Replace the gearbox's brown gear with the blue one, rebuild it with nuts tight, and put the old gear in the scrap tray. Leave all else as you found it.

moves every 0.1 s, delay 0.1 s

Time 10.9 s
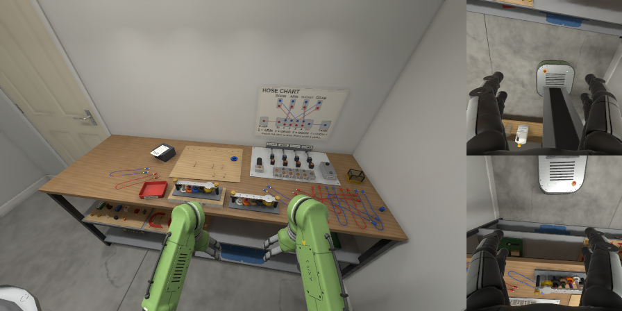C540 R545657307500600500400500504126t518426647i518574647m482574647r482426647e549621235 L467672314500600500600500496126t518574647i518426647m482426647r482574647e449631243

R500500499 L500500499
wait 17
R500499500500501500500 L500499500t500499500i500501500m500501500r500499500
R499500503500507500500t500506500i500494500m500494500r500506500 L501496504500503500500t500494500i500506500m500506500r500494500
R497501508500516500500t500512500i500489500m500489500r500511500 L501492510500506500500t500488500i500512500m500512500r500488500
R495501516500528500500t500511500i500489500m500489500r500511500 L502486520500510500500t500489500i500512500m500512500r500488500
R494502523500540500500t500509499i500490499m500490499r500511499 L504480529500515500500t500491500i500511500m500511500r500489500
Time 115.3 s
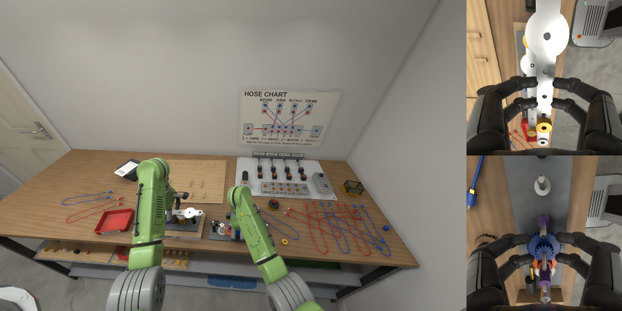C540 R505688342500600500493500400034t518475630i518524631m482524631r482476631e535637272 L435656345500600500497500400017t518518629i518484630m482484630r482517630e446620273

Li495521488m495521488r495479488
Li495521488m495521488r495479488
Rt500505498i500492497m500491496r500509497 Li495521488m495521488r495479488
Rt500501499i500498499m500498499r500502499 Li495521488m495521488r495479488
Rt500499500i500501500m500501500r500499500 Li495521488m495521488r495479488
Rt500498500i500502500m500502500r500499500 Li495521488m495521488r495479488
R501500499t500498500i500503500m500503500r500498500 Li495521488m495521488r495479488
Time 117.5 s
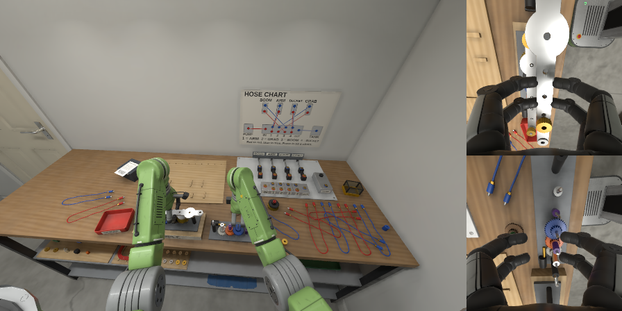C540 R506671352500600500493500400046t518469631i518531631m482531631r482469631e532628283 L435656345500600500497500400017t518518629i518484630m482484630r482517630e446621274

R504519541 Li495521488m495521488r495479488
R503514528 Li495521488m495521488r495479488
R502508515 Li495520488m495521488r495479488
R502503505 Li495520488m495521488r495479488
R501500500 Li495520488m495521488r495479488
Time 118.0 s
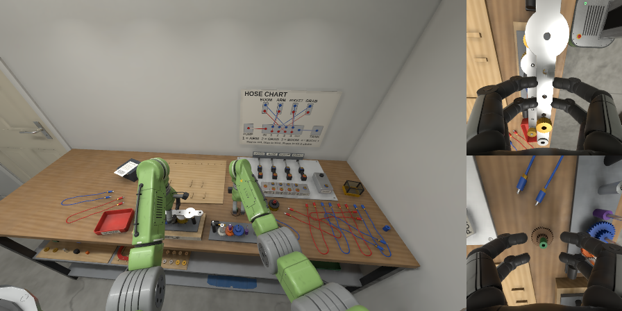C540 R507680370500600498493498400046t518469631i518531631m482531631r482469631e530622297 L435657345500600500497500400017t518518629i518484630m482484630r482517630e446620272

Li495521488m495521488r495479488
Li495521488m495521488r495479488
R501501499t500503500i500496500m500496500r500504500 Li495520488m495521488r495479488
R501505499t500508500i500495500m500495500r500505500 Li495520488m495521488r495479488
R501510498t500506500i500495500m500495500r500505500 Li495520488m495521488r495479488
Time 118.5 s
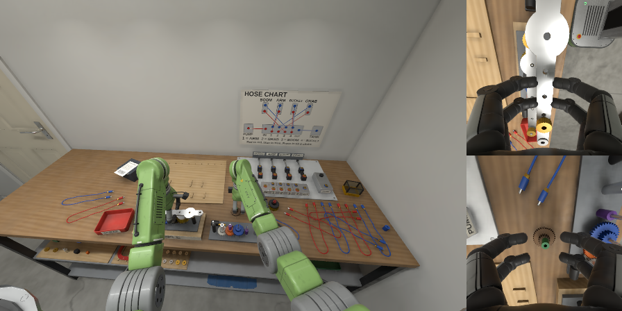C540 R507681371500600500493500400045t518469631i518530631m482530631r482469631e530623297 L435656345500600500497500400017t518518629i518484630m482484630r482517630e446620273

R501516498t500504500i500495500m500495500r500505500 Li495520488m495521488r495479488
R501519497t500502500i500495500m500495500r500505500 Li495520488m495521488r495479488
R501514498501500500500 Li495520488m495521488r495479488
R501509498t500502500i500498500 Li495520488m495521488r495479488
Rt500500499i500497499m500497499r500503499 Li495520488m495521488r495479488
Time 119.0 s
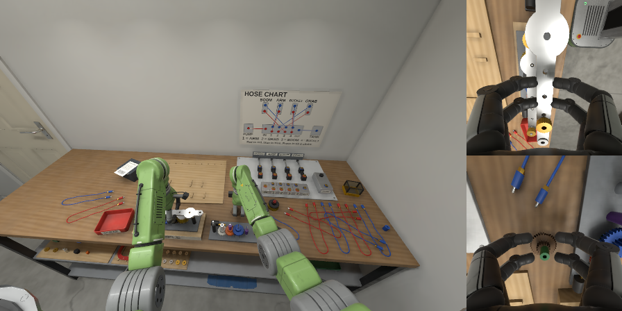C540 R507689370500600500493500400030t518476631i518523631m482523631r482477631e530625296 L435656345500600500497500400017t518518629i518484630m482484630r482517630e446620273

Rt500498500i500500499m500500499r500501500 Li495520488m495521488r495479488
Rt500501500i500501500m500501500r500499500 Li495520488m495521488r495479488
Ri500501500m500501500r500499500 Li495520488m495521488r495479488
Rt500504500i500496501m500496501r500504500 Li495520488m495521488r495479488
Rt500505500m500495500r500505500 Li495520488m495521488r495479487
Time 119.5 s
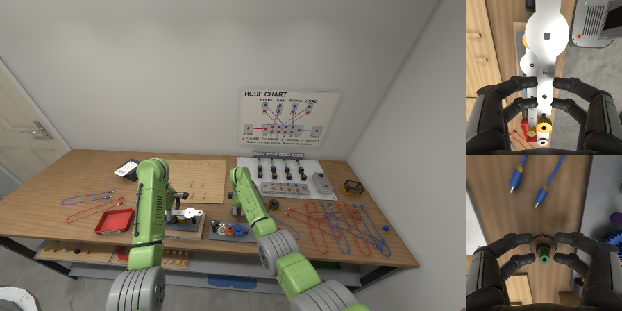C540 R507690370500600500493500400028t518478631i518522630m482522630r482478631e530625296 L435656345500600500497500400017t518518629i518484630m482484630r482517630e446620273

Rt500505500i500495500m500495500r500505500 Li495520488m495521488r495479487
Ri500495500m500495500r500505500 Li495520488m495521488r495479488
Rt500503500i500495500m500495500r500505500 Li495520488m495521488r495479488
Rt500503500i500496500 Li495520488m495521488r495479488
Rt500503500m500497500 Li495520488m495521488r495479488
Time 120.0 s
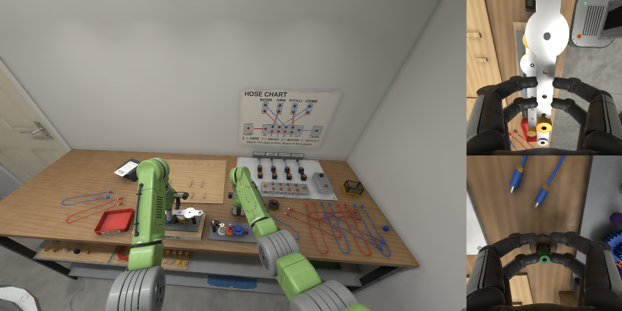C540 R507690370500600500493500400015t518484631i518515631m482515631r482485631e530625296 L435656345500600500497500400017t518518629i518484630m482484630r482517630e446620273

Rt500499499i500499499m500498499 Li495520488m495521488r495479488
Rt500500499i500496498m500495498r500505498 Li495520488m495521488r495479488
Rt500502498i500493497m500492496r500508496 Li495520488m495521488r495479488
Rt500504498i500493496m500491495r500509495 Li495520488m495521488r495479488
Li495520488m495521488r495479488
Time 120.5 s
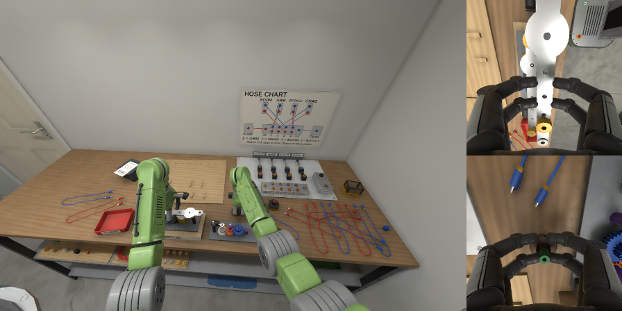C540 R507690370500600500493500400007t518486629i518509629m482513631r482487631e530625296 L435657345500600500497500400017t518518629i518484630m482484630r482517630e446620273

Ri500498499m500492496 Li495520488m495521488r495479488
Rt500500502i500506504m500499500r500501500 Li495520488m495521488r495479488
Li495520488m495521488r495479488
Rt500499502m500499500 Li495520488m495521488r495479488
Rr500502500 Li495520488m495521488r495479488
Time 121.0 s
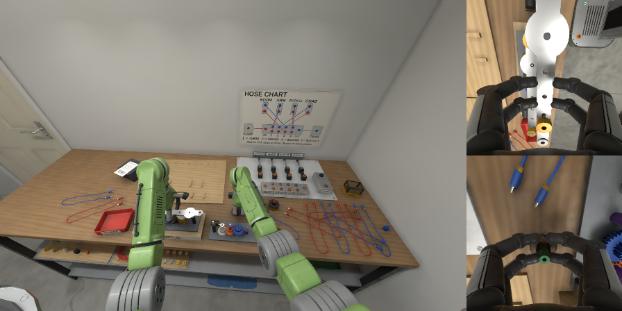C540 R507690370500600500493500400007t518488630i518511630m482514631r482486631e530625296 L435656345500600500497500400017t518518629i518484630m482484630r482517630e446620273

R501497499 Li495520488m495521488r495479488
R501490498 Li495520488m495521488r495479488
R501481494m500497499r500503499 Li495520488m495521488r495479488
R502471483 Li495520488m495521488r495479488
R503465471 Li495520488m495521488r495479488
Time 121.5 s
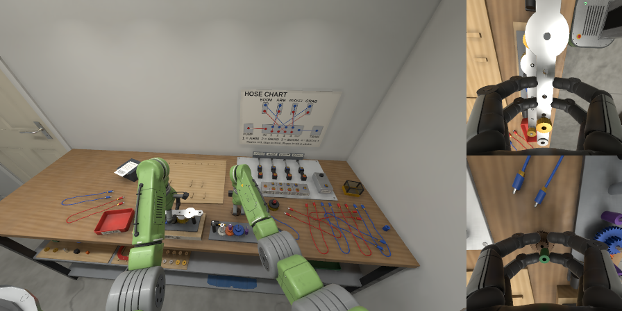C540 R507684368500600501493501400009t518487630i518512631m482514631r482486632e531625295 L435657345500600500497500400017t518518629i518484630m482484630r482517630e446620273

R504466460r500504498 Li495520488m495521488r495479488
R505472454m500497499 Li495520488m495521488r495479488
R505483453m500496499 Li495520488m495521488r495479488
R504494460r500504498 Li495520488m495521488r495479488
R503505475m500496498 Li495520488m495521488r495479488
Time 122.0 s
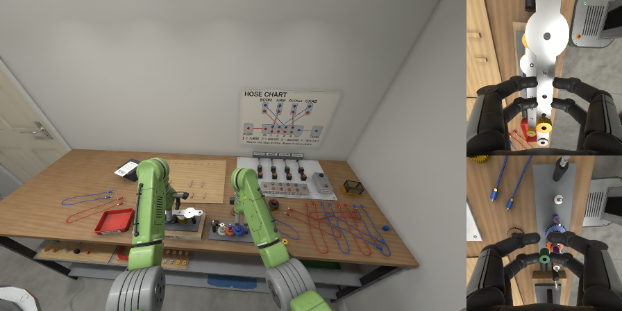C540 R509670347500600502493502400009t518487631i518512631m482514631r482486631e534630279 L435656345500600500497500400017t518518629i518484630m482484630r482517630e446620273

R501511488m500496498 Li495520488m495521488r495479488
R500508496r500505498 Li495520488m495521488r495479488
R500503498m500495498 Li495520488m495521488r495479488
Rm500495497 Li495520488m495521488r495479488
R501499498r500505497 Li495520488m495521488r495479488
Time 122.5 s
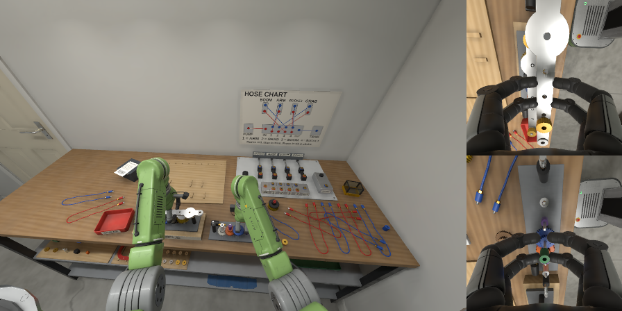C540 R509674342500600500493500400009t518487631i518512631m482514631r482487631e536632273 L435657345500600500497500400017t518518629i518484630m482484630r482517630e446620273

Li495520488m495521488r495479488
Li495520488m495521488r495479488
Li495520488m495521488r495479488
Rm500495497 Li495520488m495521488r495479488
R501501499r500506497 Li495520488m495521488r495479488
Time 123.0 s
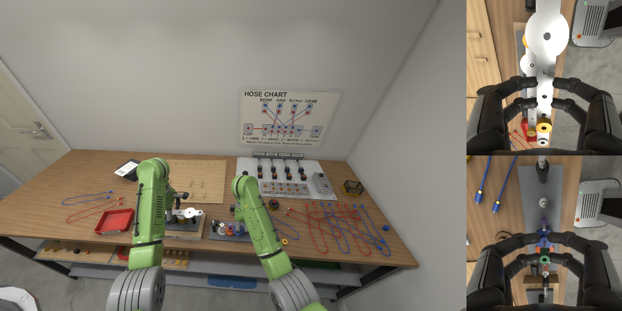C540 R509673342500600500493500400009t518487631i518512631m482513631r482487631e536632273 L435656345500600500497500400017t518518629i518484630m482484630r482517630e446620273

R501504498500501500500 Li495520488m495521488r495479488
R500505498m500494497 Li495520488m495521488r495479488
R500504499 Li494520488m495521488r495479488
R501502500 Li494520488m495521488r495479488
R501501499 Li494520488m495521488r495479488
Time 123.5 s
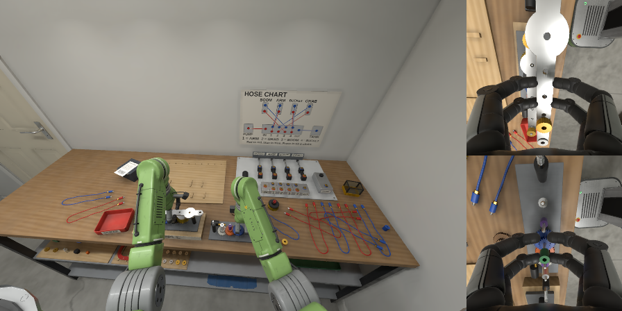C540 R509676342500600500492500400009t518487631i518512631m482513630r482487631e536633273 L435656345500600500497500400017t518518629i518484630m482484630r482517630e446620273

Li494520488m495521488r495479488
Li494520488m495521488r495479488
Rt500499500i500501500 Li494520488m495521488r495479488
Rt500498500i500503500m500496498r500504498 Li494520488m495521488r495479488
R501500499 Li494520488m495521488r495479488
R501504499r500503498 Li494520488m495521488r495479488
R501510499m500497498 Li494520488m495521488r495479488
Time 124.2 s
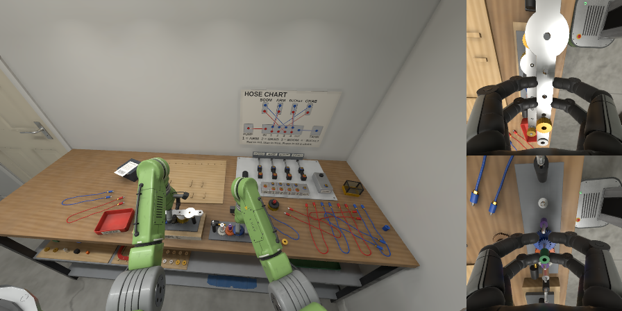C540 R509676342500600500492500400013t518486631i518514631m482513631r482487631e536633273 L435656345500600500497500400017t518518629i518484630m482484630r482517630e446620273

R501513499 Li494520488m495521488r495479488
R500513499r500503498 Li494520488m495521488r495479488
R500508499 Li494520488m495521488r495479488
Rm500497498r500502498 Li494520488m495521488r495479488
Rm500498498 Li494520488m495521488r495479488
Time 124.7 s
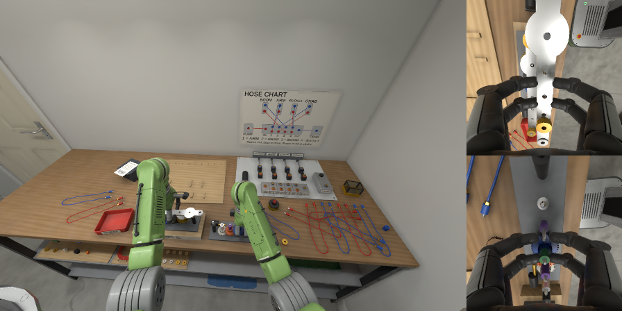C540 R509682342500600500492500400014t518485630i518515631m482514630r482486630e536636272 L435656345500600500497500400017t518518629i518484630m482484630r482517630e446620273

R501499499 Li494520488m495521488r495479488
Rm500498499r500502499 Li494520488m495521488r495479488
Li494520488m495521488r495479488
Rt500499500i500501500m500499500r500500499 Li494520488m495521488r495479488
Rt500493500i500507500m500506500r500494500 Li494520488m495521488r495479488
Rt500487502i500512500m500513500r500486500 Li494520488m495521488r494479488
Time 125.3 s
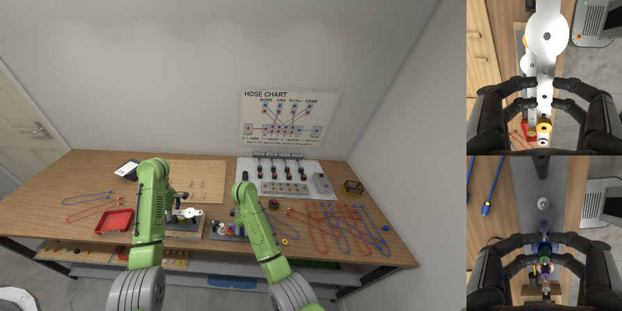C540 R509682342500600500492500400014t518485630i518515631m482514630r482486630e536636272 L435657345500600500497500400017t518518629i518484630m482484630r482517630e446620273

Rt500485500i500515500m500520500r500481500 Li494520489m495521488r494479488
Rm500514501r500486501 Li494520489m495521488r494479488
Ri500507500m500507501r500493501 Li494520488m494521488r494479488
Rt500498500 Li494521488m494521488r494479488
R501495498 Li494521488m494521488r494479488
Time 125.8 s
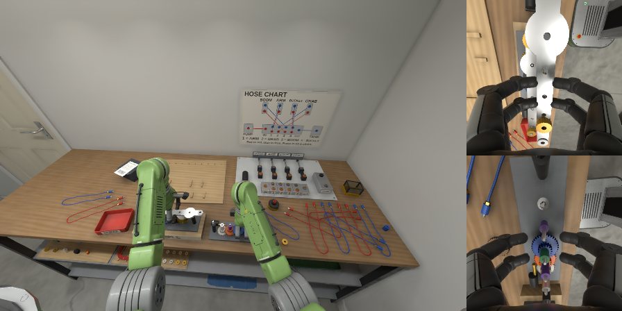C540 R509682342500600500492500400046t518469631i518531631m482532631r482468630e536636272 L435656345500600500497500400017t518518629i518484630m482484630r482517630e446620273

R501488498 Li494521488m494521488r494479488
R500478499 Li494521488m494521488r494479488
R501468499 Li494521488m494521488r494479488
R506467504500505500500 Li494521488m494521488r494479488
R514474511500512500500 Li494521488m494521488r494479488
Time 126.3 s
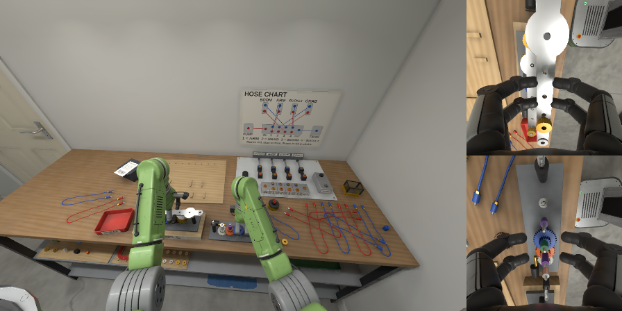C540 R509673342500600500492500400048t518468631i518532631m482532631r482468631e536632273 L435657345500600500497500400017t518518629i518484630m482484630r482517630e446620273

R525488519499520500500 Li494521488m494521488r494479488
R533501526499527500500 Li494521488m494521488r494479488
R537508529500530500500 Li494521488m494521488r494479488
R538509530501531500500 Li494521488m494521488r494479488
R538509530501532500500 Li494521488m494521488r494479488
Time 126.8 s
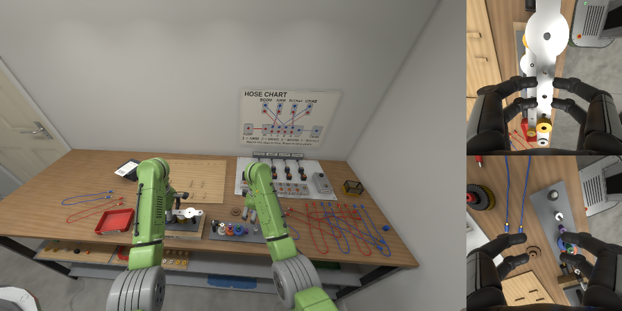C540 R523668354500600499453499412048t518468631i518532631m482532631r482468631e539629282 L435656345500600500497500400017t518518629i518484630m482484630r482517630e446620273

R538509530501532500500 Li494521488m494521488r494479488
R539510530501532499500 Li494521488m494521488r494479488
R538510530501532499500 Li494521488m494521488r494479488
R535509528501530500500 Li494521488m494521488r494479488
R531509524502526500500 Li494521488m494521488r494479488
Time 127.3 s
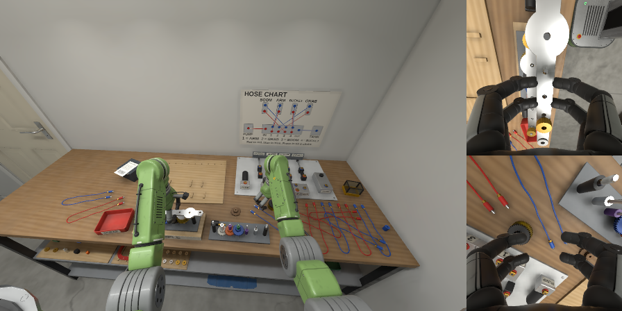C540 R544674371500600499411500455048t518468631i518532631m482532631r482468631e546627296 L435656345500600500497500400017t518518629i518484630m482484630r482517630e446620273

R521510516502518500500 Li494521488m494521488r494479488
R510511508501509500500 Li494521488m494521488r494479488
R503508502 Li494521488m494521488r494479488
Li494521488m494521488r494479488
Re499495498 Li494521488m494521488r494479488
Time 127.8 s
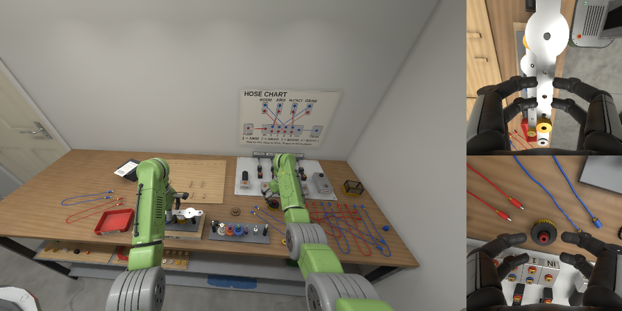C540 R553680379500600499402499481048t518468631i518532631m482532631r482468631e551624302 L435656345500600500497500400017t518518629i518484630m482484630r482517630e445620272

Li494521488m494521488r494479488
Li494521488m494521488r494479488
Li494521488m494521488r494479488
R501503498 Li494521488m494521488r494479488
R501509498 Li494521488m494521488r494479488
